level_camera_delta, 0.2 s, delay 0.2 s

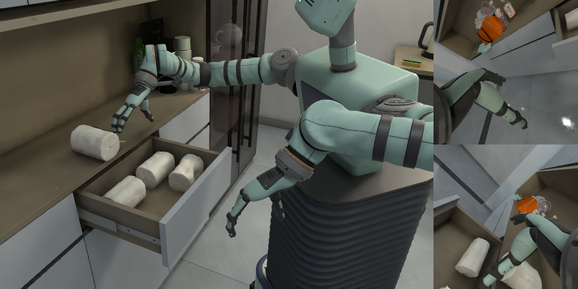R -215 431 853, -8 99 -14, -49 -16 -85, 81, tips 13 -27 93, 18 106 94, 3 106 95. L 77 424 474, 1 100 1, 94 -1 34, 81, tips 13 10 103, 18 -89 104, 3 -89 105. Camera 1367, 1 49 87, 100 -1 0

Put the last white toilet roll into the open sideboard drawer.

R500499500500500500500t500500500i500500500m500499500 L500540501500500500500
